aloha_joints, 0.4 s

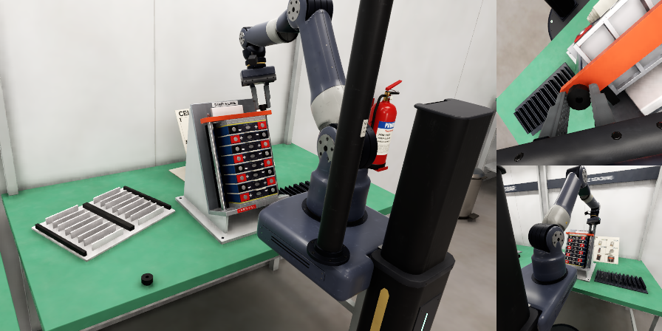R joints 12 44 60 -4 100 -164, 509 -109 355, -41 1 -91, 42 89 -18, 28. Torso joints 589. Base. Camera -502 746 704, 71 -58 -40, -60 -80 8
[0.204, 0.767, 1.041, -0.072, 1.751, -2.869, 0.26, 0.589, 0.000, 0.000, 0.000]

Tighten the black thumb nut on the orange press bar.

[0.203, 0.769, 1.044, -0.076, 1.748, -2.810, 0.19, 0.589, 0.000, 0.000, 0.000]
